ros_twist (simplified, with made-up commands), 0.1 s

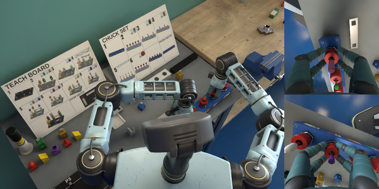R 572 -219 87, 0 0 -100, -91 41 0, 19, tips 19 -17 129, 19 18 129, -19 17 129, -19 -17 130. L 409 -58 87, 0 0 -100, 82 57 0, 26, tips 19 21 131, 19 -21 131, -19 -21 131, -19 22 131. Base. Camera -194 66 1119, 57 5 -82, 9 -100 0

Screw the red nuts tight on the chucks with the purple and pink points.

right_twist: {linear: {x: 0.008, y: 0.001, z: -0.002}, angular: {x: 0.00, y: 0.02, z: 1.96}}
right_gripper: {position: 0.018}
right_thumb: {thumb_x: 0.000, thumb_y: 0.000, thumb_z: 0.000}
right_index: {index_x: 0.000, index_y: 0.000, index_z: 0.000}
right_middle: {middle_x: 0.000, middle_y: 0.000, middle_z: 0.000}
right_ring: {ring_x: 0.000, ring_y: 0.000, ring_z: 0.000}
left_twist: {linear: {x: 0.000, y: 0.000, z: 0.000}, angular: {x: 0.01, y: -0.01, z: 2.02}}
left_gripper: {position: 0.026}
left_thumb: {thumb_x: 0.000, thumb_y: 0.000, thumb_z: 0.000}
left_index: {index_x: 0.000, index_y: 0.000, index_z: 0.000}
left_middle: {middle_x: 0.000, middle_y: 0.000, middle_z: 0.000}
left_ring: {ring_x: 0.000, ring_y: 0.000, ring_z: 0.000}
cmd_vel: {linear: {x: 0.000, y: 0.000}, angular: {z: 0.00}}
